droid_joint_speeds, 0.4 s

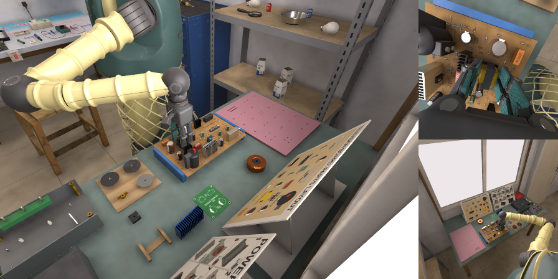R joints 118 112 62 129 81 95 -38, 395 -593 63, 0 0 -100, -84 54 0, 39. Torso joints 578. Base. Camera 644 -1177 629, -18 71 -68, 97 24 0

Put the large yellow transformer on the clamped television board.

[0.00, 0.01, 0.02, 0.00, 0.01, 0.02, -0.01, 0.65, 0.000, 0.000, 0.000, 0.000]
